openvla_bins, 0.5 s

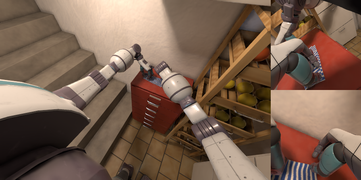R 265 -113 931, 9 54 84, 68 -65 34, 19, tips 22 39 153, 30 78 155, 6 78 154. L 102 -124 940, 11 68 72, -82 -35 45, 17, tips 21 -41 153, 30 -78 155, 6 -78 155. Camera 812, 0 -62 -78

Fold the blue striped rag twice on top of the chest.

130 129 128 128 128 128 45 128 128 128 128 128 128 128 128 128 124 127 128 128 128 128 49 128 130 128 128 128 128 128 128 128
